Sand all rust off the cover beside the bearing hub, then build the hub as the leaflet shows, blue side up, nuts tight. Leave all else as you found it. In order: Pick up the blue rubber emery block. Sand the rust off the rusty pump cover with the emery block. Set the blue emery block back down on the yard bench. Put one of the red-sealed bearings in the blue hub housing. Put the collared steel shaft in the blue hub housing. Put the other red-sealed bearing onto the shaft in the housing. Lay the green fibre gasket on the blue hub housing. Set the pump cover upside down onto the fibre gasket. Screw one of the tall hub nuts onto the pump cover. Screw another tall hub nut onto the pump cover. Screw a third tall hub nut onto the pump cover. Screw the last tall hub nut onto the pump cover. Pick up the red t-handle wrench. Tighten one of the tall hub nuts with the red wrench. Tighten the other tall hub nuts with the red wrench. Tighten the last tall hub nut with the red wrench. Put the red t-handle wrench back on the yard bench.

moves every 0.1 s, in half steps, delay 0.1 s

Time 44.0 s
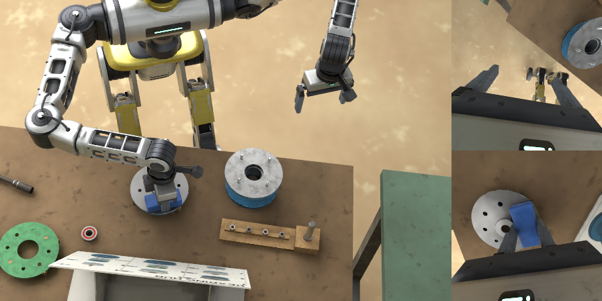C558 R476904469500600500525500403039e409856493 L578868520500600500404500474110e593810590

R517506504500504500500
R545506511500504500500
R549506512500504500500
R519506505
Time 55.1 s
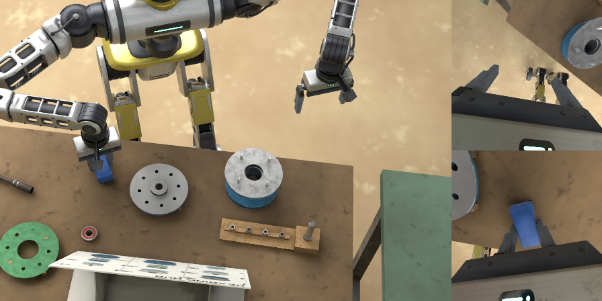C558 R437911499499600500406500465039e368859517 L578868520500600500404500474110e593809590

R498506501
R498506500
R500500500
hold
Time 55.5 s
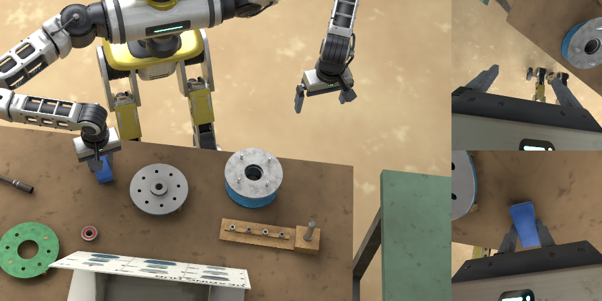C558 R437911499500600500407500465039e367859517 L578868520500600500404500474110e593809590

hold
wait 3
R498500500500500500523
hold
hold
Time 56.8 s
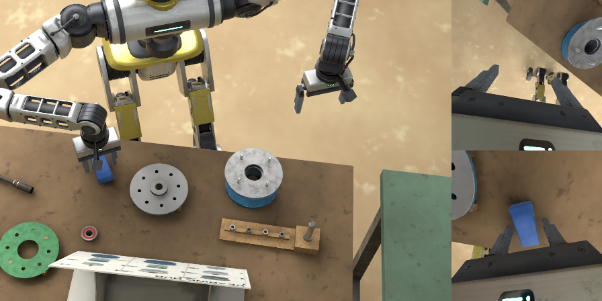C558 R437910499500600500406500465062e367858517 L578868520500600500404500474110e593809590

R500460500
R499456498500504500500
R498458491500510500500
R497460485500518500500
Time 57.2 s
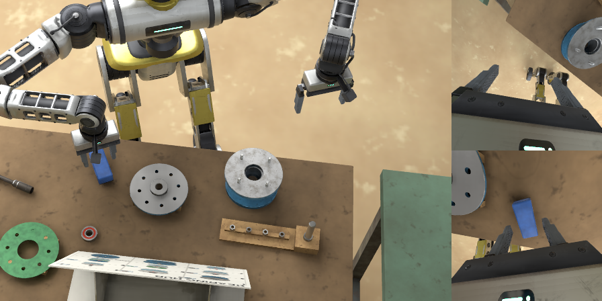C558 R437901498500600500405500468062e368856516 L578868520500600500404500474110e593809590

R493464478502524500500
R490468475502524500500
R491472477500522500500
R494478482500520500500
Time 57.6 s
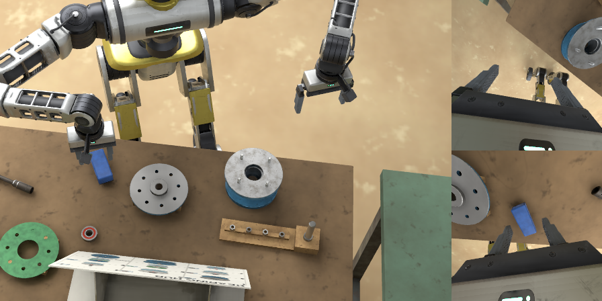C558 R435894494500600501402500482062e368854516 L578868520500600500404500474110e593809590

R496484485500514500500
R497490489500508500500
hold
hold
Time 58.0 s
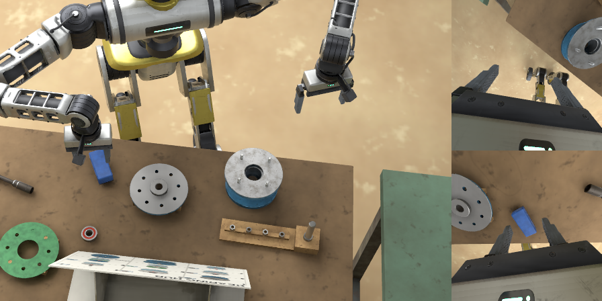C558 R435891491500600501400500491062e368853515 L578868520500600500404500474110e593809590

hold
B504500500
B515500500
B530500500
B542500500
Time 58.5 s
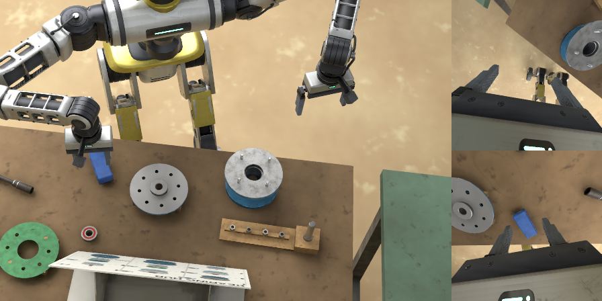C558 R436891486500600501400500491062e370853509 L580867514500600500404500474110e594809584

B545500501
B537500501
B520500500
hold
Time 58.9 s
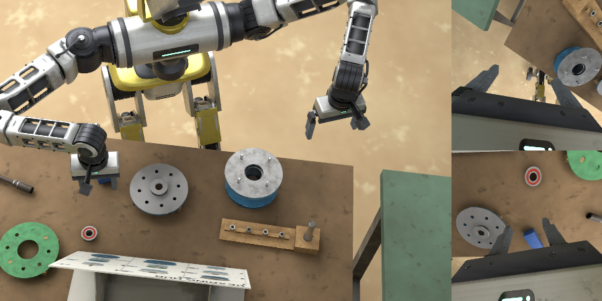C558 R440892470500600501400500491062e374853496 L584868499500600501404500474110e598809571

hold
hold
hold
hold
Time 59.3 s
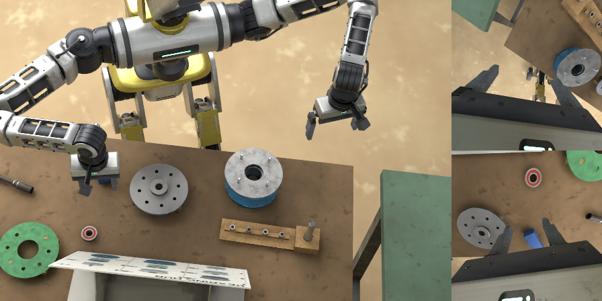C558 R440891471500600501400500491062e374853495 L584868500500600500404500474110e598809570

R499500498
R497506489500504500500
R493510478500508500500
R488516466500510500500
R485518459500514500500
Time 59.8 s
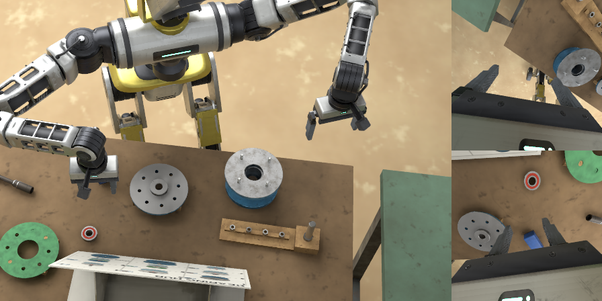C558 R439893469500600501400500494062e374853495 L584868500500600500404500474110e598809570

R484522455500516500500
R483524453500516500500
R484522457498514501500
R486518464498512501500
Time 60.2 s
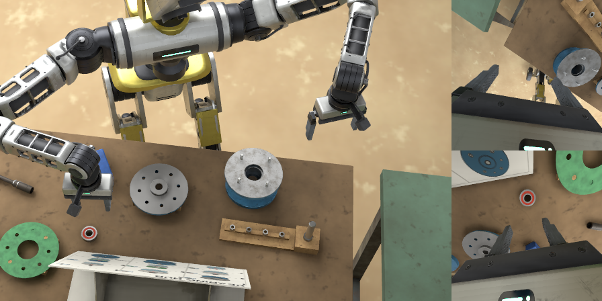C558 R435898458500600501400500506062e375855494 L584868500500600500404500474110e598809570

R490514473500510500500
R493510480500508500500
R497504489
hold
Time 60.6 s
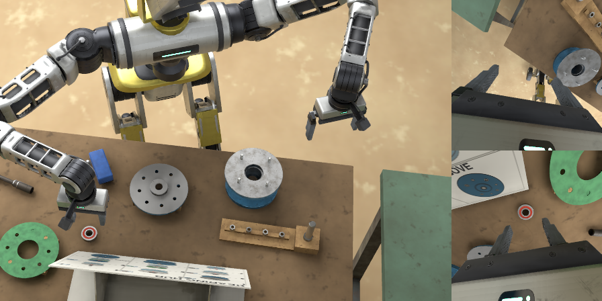C558 R434900453500600501401500512062e375856494 L584868500500600500404500474110e598809570

hold
hold
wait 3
R499508498500500500503
R499516496
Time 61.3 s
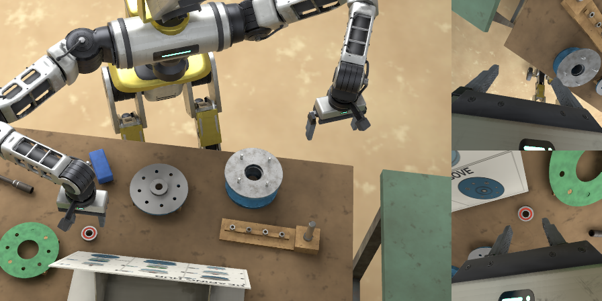C558 R433901452500600501401499513065e375856494 L584868500500600500404500474110e598809570

R501524494500500500495
R502528492500500500493
R499532494
R499534494
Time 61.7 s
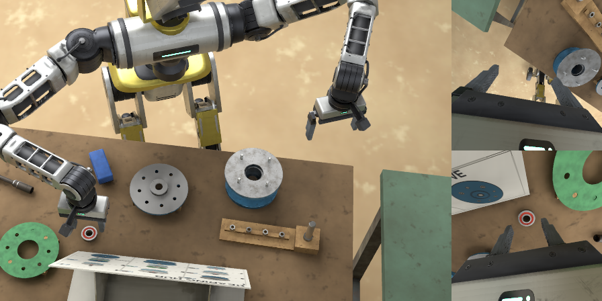C558 R433907451499600501401499513058e376858493 L584868500500600500404500474110e598809570

R499532496
R499526498
R500520500
R500514500500500500503
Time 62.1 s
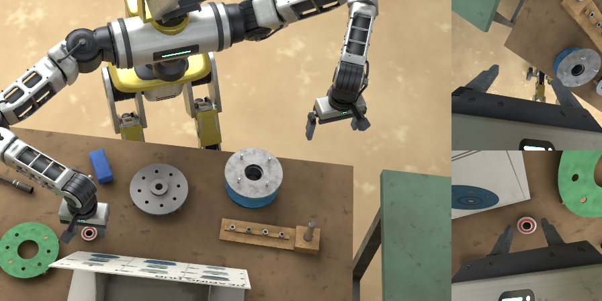C558 R433912450499600501401499513058e376860494 L584868500500600500404500474110e598809570

R500508500
R500502500500500500495
hold
hold
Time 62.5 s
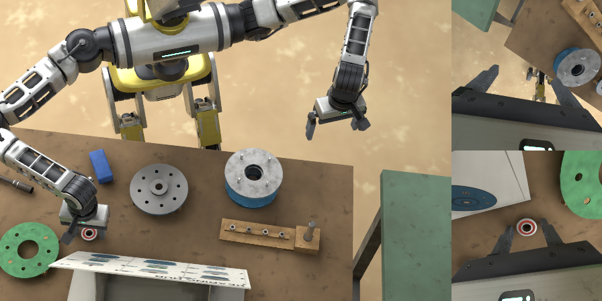C558 R433913450499600501401499513056e376860494 L584868500500600500404500474110e598809570

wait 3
R500500500500500500460
R500500500500500500460
R500500500500500500460
R500500500500500500490
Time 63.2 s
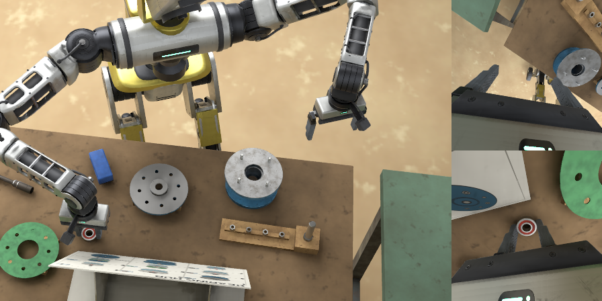C558 R433913450499600501401499513039e376860494 L584868500500600500404500474110e598809570

R500500500500500500490
R500500500500500500490
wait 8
L504498501
L512496503498498501500
L519494505496494501500
L527492507493494502500e505508522
L534490506493492504500
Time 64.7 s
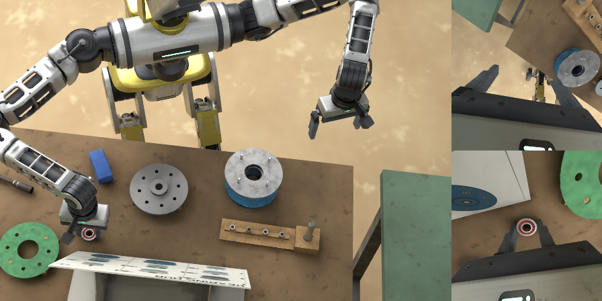C558 R433913450499600501401499513039e376860494 L586867500500600499404499472110e599810572

L541488510491490504500
L546490513490490506500e510520535
L550492516488490507500
L552494517488490507500e511530540
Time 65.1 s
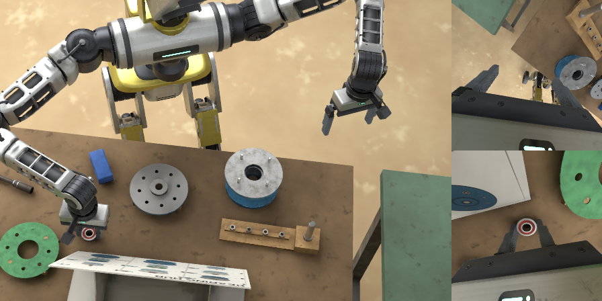C558 R433913450499600501401499513039e376860494 L594865502496600492406494466110e601814579

L553498519487488509500e511534540
L551502519487490511500
L549510518485492513500e514552534
L546518515486494515500
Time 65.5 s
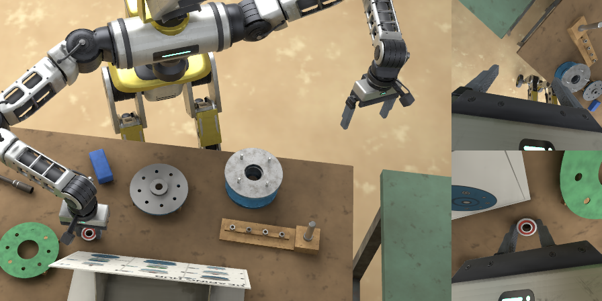C558 R433913450499600501401499513039e376860494 L605864506490598481410483460110e604822587

L541522510486494515500e513562522
L534530502486498517500
L524534494486502517500
L514540485486506517500e512568493
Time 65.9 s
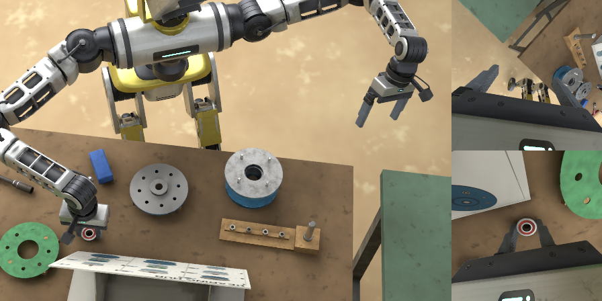C558 R433913450499600501401499513039e376860494 L615870508477592469415466460110e608840592

L502540474486508517500
L493540461486512515500e510568469
L483538451486516513500e507566454
L470530437487520511500e504556441
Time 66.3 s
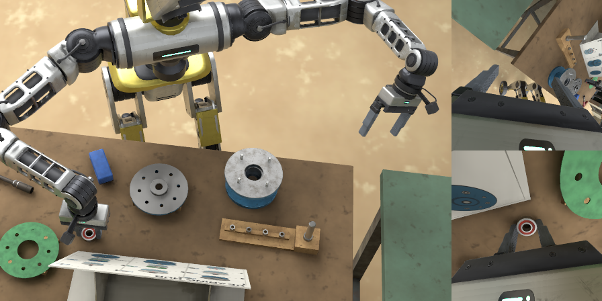C558 R433913450499600501401499513039e376860494 L615878502464585462417452471110e609854586

L459522430487524509500e502544433
L451514424488528505500e500532426
L445506421489528502500e495524419
L439500419492528498500e490512415
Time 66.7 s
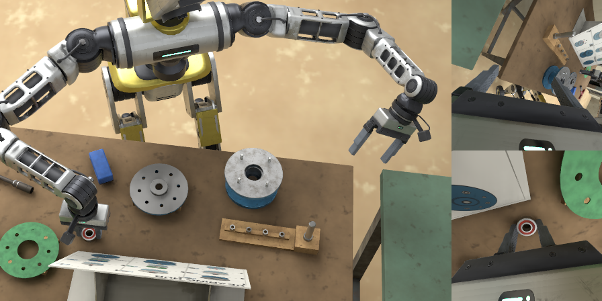C558 R433913450499600501401499513039e376860494 L606883486452579463417445491110e609862569

L435496422495528495500e486500412
L431494428500528492500e482490411
L432494432503526488500e479480410
L437496439508522483500e475470416
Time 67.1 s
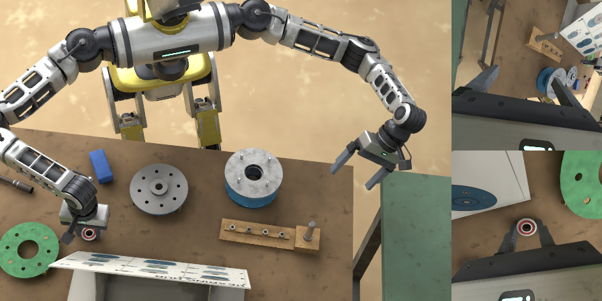C558 R433913450499600501401499513039e376860494 L594882472448580470415448508110e607861555

L441496447513518479500e470462421
L449494455516512475500e466458428
Re500496500 L460492461515508473500e465454434
L469492468515506471500
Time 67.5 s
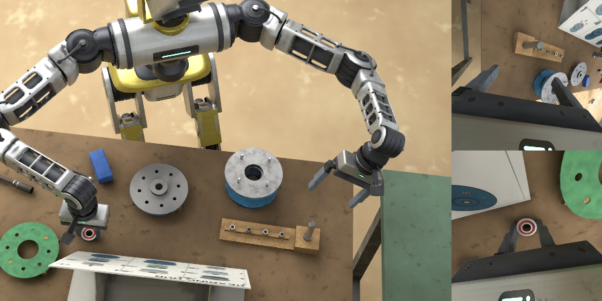C558 R433913450499600501401499513039e376860494 L580881459459590487409462516110e598851534

L478488474513504470500e463454450
L485482478511500470500
L492478484509498471500e468454470
L494478484506498475500
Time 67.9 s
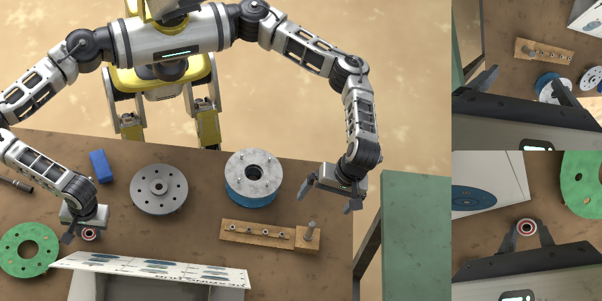C558 R433913450499600501401499513039e376860494 L576878454478597495404478515110e592844526

L499478487504498476500e474464479
L500482492505498481500
L499482494504498484500
L501486494500498490500
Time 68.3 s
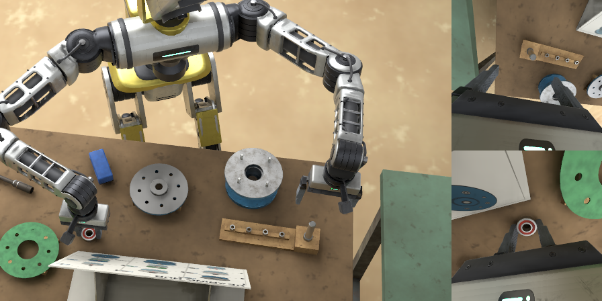C558 R433913450499600501401499513039e376860494 L575874452495600499401495513110e586837521

L501492496499500494500
hold
hold
hold
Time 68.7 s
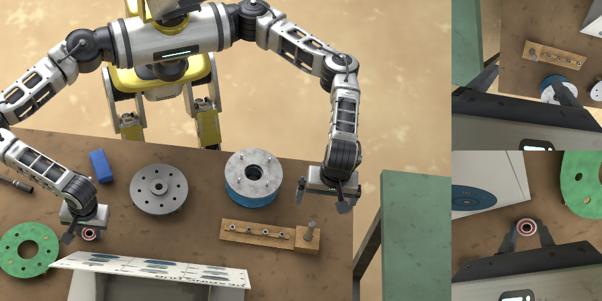C558 R433913450499600501401499513039e376860494 L575872451500600500401500513110e584835520

R501480502
R505458505
R519444513
R536442519
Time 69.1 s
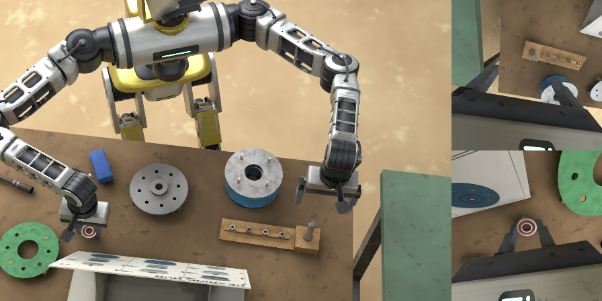C558 R434909451499600501401499513039e376859493 L575872451500600500401500513110e584835520

R557450528
R574458534
R583462539e547488460
R586464537 Le500492502
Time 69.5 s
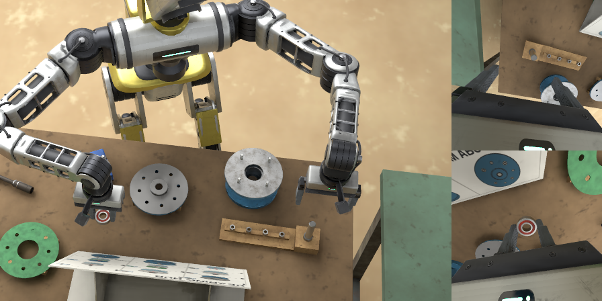C558 R447897458499600501401499513039e384856486 L575872451500600500401500513110e584835520

R588462538500500498500e561478459
R588462536e567468461
R590466534e571460462
R593474533e578460468
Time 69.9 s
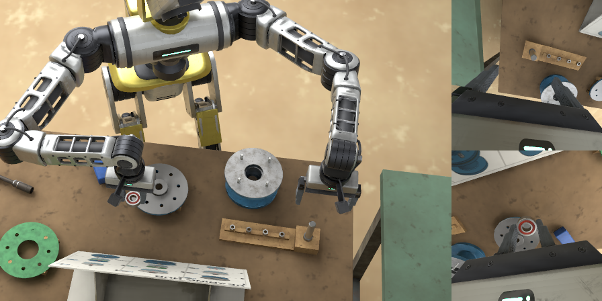C558 R466890465500600501401500513039e399850477 L575872451500600500401500513110e585834521

R593482531
R596492529
R598494528
R599492526
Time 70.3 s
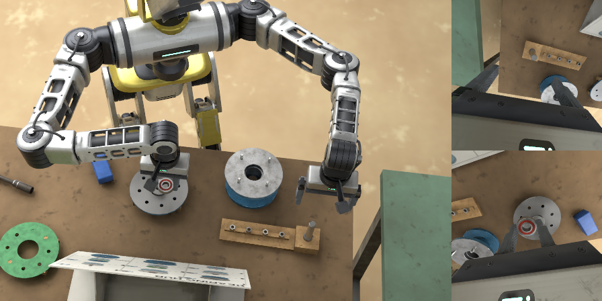C558 R484886471500600501401499513039e413846473 L575872451500600500401500513110e585834520

R599492526
R597492526
R596492528
R594494529
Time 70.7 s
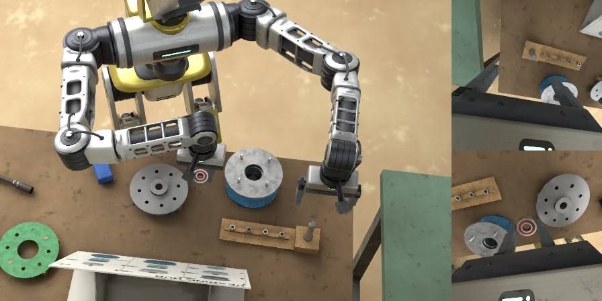C558 R507885477500600501401499513039e439843472 L575872451500600500401500513110e585834520

R594496529
R594498527
R585506525
R569514521
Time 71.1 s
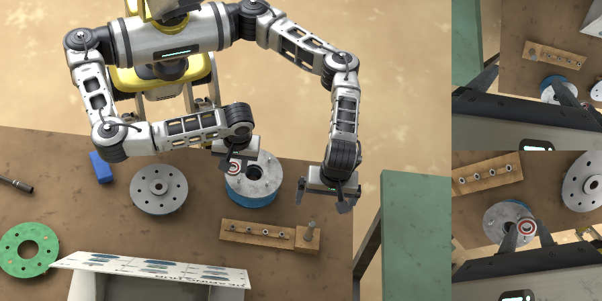C558 R525884483499600501401499513039e454842476 L575872451500600500401500513110e585834520

R550516516
R535512510
R519506507
hold
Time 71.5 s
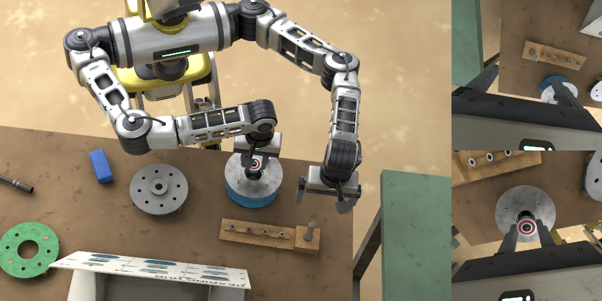C558 R537887487500600501401500513039e466843481 L575872451500600500401500513110e585834520

hold
hold
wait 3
R500502500
R500506500
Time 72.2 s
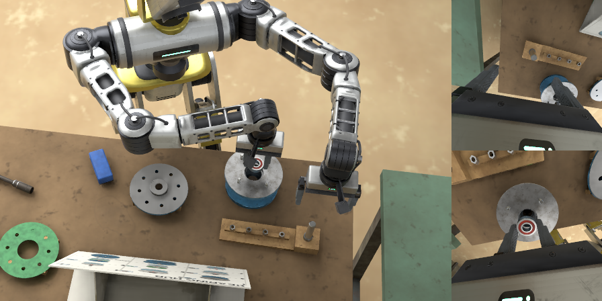C558 R538887487500600501401500513039e466843481 L575872451500600500401500513110e585834520

R498510500
R498512501
R498512501
R498512501
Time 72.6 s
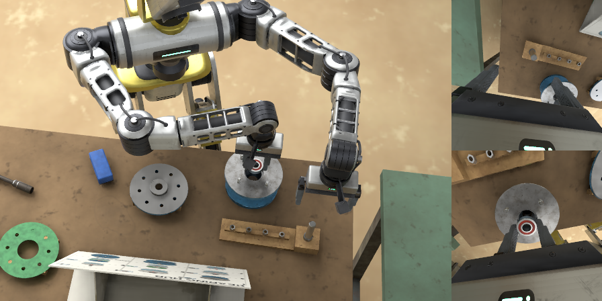C558 R537889487500600501401500513039e466844481 L575872451500600500401500513110e585834520

R498510500
R498510500
R500510500
R500512500
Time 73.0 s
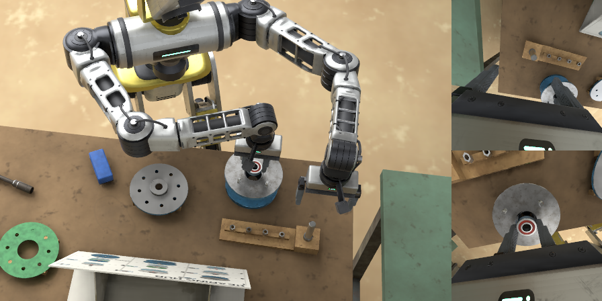C558 R537892487500600501401500513039e465845481 L575872451500600500401500513110e585834520

R500510500
R498510500
R498510500
R500512500
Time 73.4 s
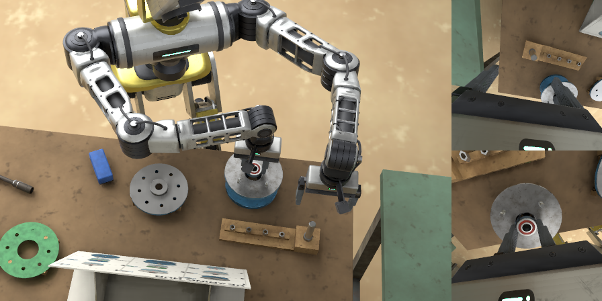C558 R537894487500600501401500513039e465846480 L575872451500600500401500513110e585834520

R500510500
R500508500
hold
hold
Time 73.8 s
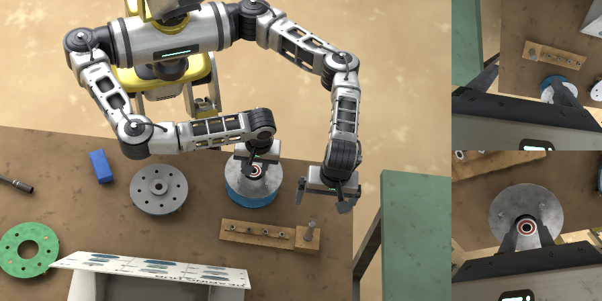C558 R537896487500600501401500513039e465847480 L575872451500600500401500513110e585834520

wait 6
R502502499
R502504499
hold
R500500500
hold
hold
hold
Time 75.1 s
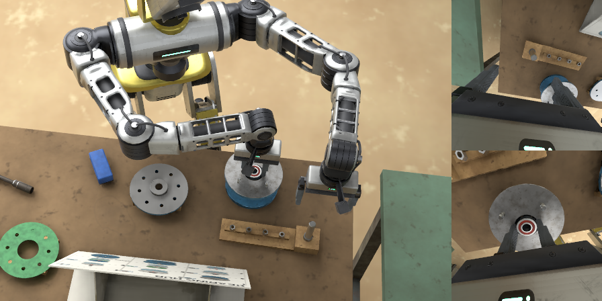C558 R537896487500600501401500513039e465847480 L575872451500600500401500513110e585834520

hold
hold
R500500502
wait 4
R502500500500500500514
R502500500500500500509
hold
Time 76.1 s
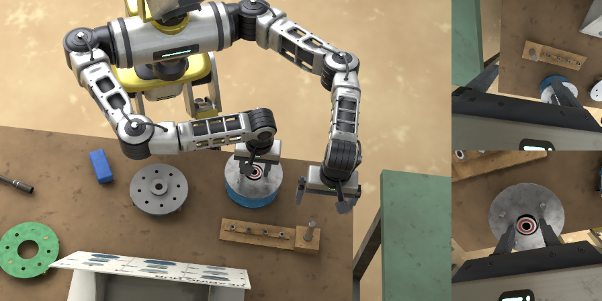C558 R537896487500600501401500513053e465847480 L575872451500600500401500513110e585834520

hold
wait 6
R498480500 L500500500500500500493
R494460499 L500500500500500500485
R483448496
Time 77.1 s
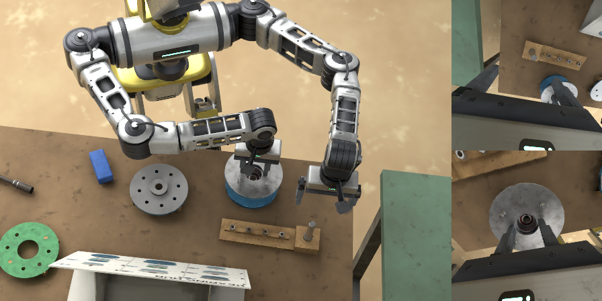C558 R537893487500600501401500513048e465845480 L575872451500600500401500513095e585834520

R467448492500502500500 L500500500500500500493
R444460486500506500500
R422476481500508500503 L500500500500500500492
R409492478501508502500
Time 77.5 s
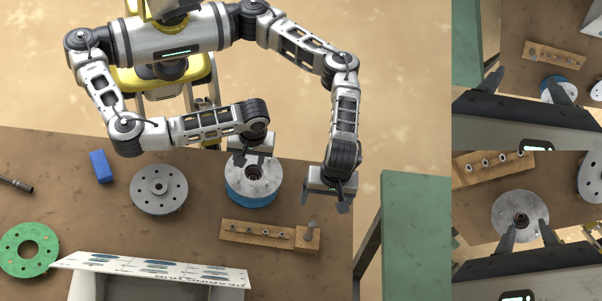C558 R530885485500600500401500515048e459842478 L575872451500600500401500513088e585834520

R405498475501508502504 L500500500500500500493
R405498475500510500500e404494481 L499504498
R405496477500510500500e400482488 L497506497500500500493
R405498477500508502500 L495510497
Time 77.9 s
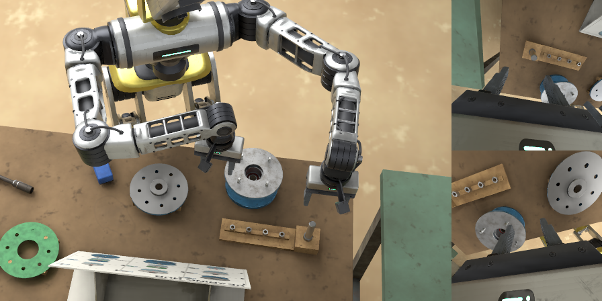C558 R508883480501600500403501522055e434840472 L575872451500600500401500513066e584834520

R405500477501508502505 L495512495500500500492
R403500476502508500500 L496514493
R401498474500510500500 L496512493500500500493
R401496476500510502500 L494514492
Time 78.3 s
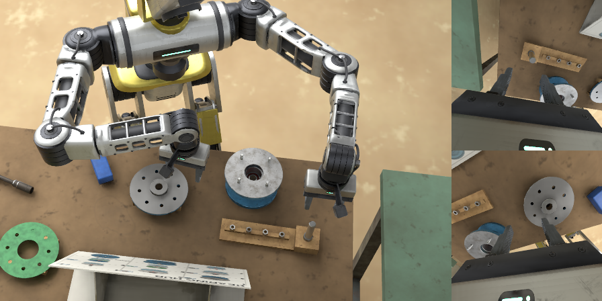C558 R487883475501600501404500528060e413841473 L574875449500600500401500513051e584835519

R403496476501510502500 L494516492500500500492
R401500476502510500500 L494516492
R401504474500512500500 L496514493500500500493
R401506476500516502500e417504546 L496514493
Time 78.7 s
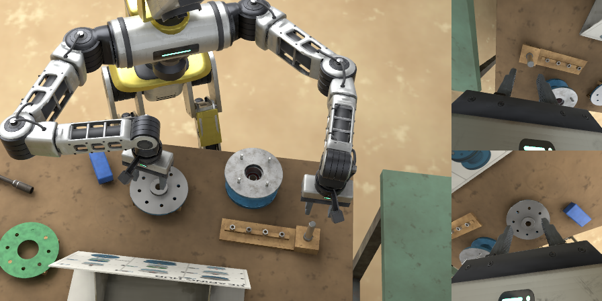C558 R468882470500600501406500535060e398843478 L573878448500600500401500513043e583836518

R402508478500518502500 L493516494
R402508478500518500500 L493516494
R400510478500518500500 L493514494
R400510478500520502500 L495514495
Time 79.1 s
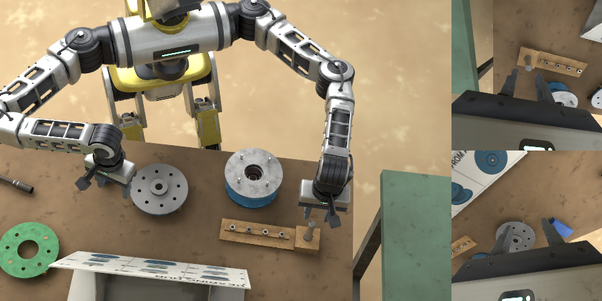C558 R445884465501600501412500547060e377845492 L571881446500600500401500513036e581838517

R400510478501520502500 L497516497
R403510476500520500500 L499518498
R405510477500520500500 L499518498
R406512479500518502500 L500516500
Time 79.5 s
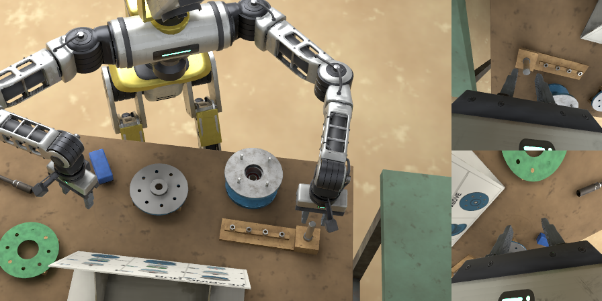C558 R426886460501600501419500558060e368847501 L571884446500600500401500513036e581840516

R406512479500518502500 L500516500
R406514479500520500500 L500516500
R405516477500520500500 L498518500
R403514476500518502500 L500518500
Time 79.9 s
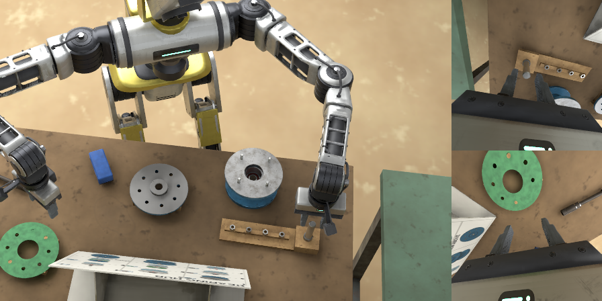C558 R403889455501600501429500571060e361848514 L570888446500600500401500513036e582842516

R402512478500518502500 L502518500
R406516473500518500500 L500516500
R411522468500518500500 L498516500
R415530461500516502500 L500516500
